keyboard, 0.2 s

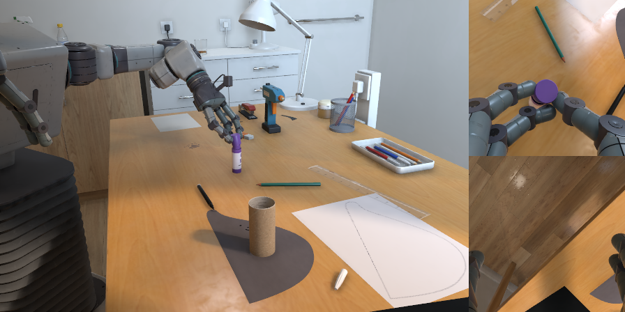R -314 157 446, 0 100 0, 47 0 88, 126, tips 0 -75 146, 12 74 147, -12 74 147. L -19 297 904, 48 76 -43, -50 -17 -85, 4, tips 0 13 145, 12 -18 146, -12 2 140. Camera 390, -1 36 93, 100 3 0

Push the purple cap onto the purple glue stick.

L> s1 j1 x4
